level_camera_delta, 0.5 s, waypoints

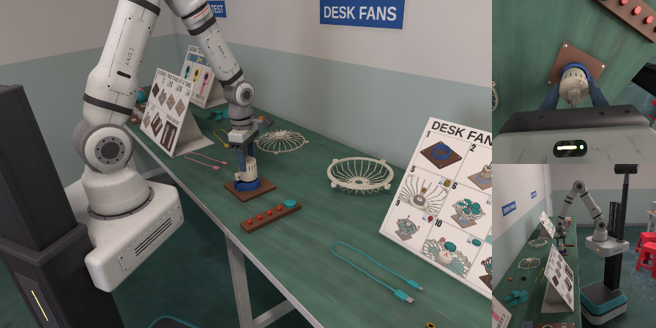R -51 513 987, 0 100 0, -44 0 -90, 54. Base. Camera 603, -5 46 88, 99 11 0

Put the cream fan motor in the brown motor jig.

R499507501500500500487 B500500500
